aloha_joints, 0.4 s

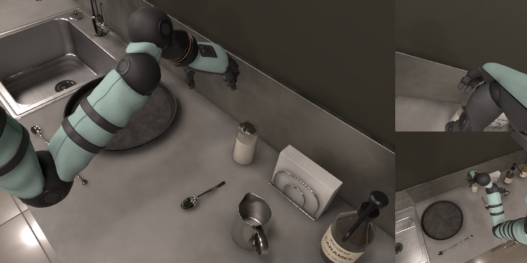R joints 8 9 125 -31 -88 48, 499 -3 256, 19 16 -97, 93 -36 12, 65, tips 15 7 125, 24 87 125, 5 88 125, -14 88 122, -37 88 109. Torso joints 480. Camera 73 -433 733, 46 50 -74, 75 -67 2
[0.141, 0.160, 2.178, -0.537, -1.544, 0.833, 0.68, 0.015, 0.007, 0.125, 0.024, 0.087, 0.125, 0.005, 0.088, 0.125, -0.014, 0.088, 0.122, -0.037, 0.088, 0.109, 0.480]

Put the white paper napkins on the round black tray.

[0.217, 0.159, 2.073, -0.229, -1.411, 0.263, 0.69, 0.015, 0.006, 0.125, 0.024, 0.087, 0.125, 0.005, 0.087, 0.125, -0.015, 0.088, 0.122, -0.037, 0.087, 0.109, 0.480]
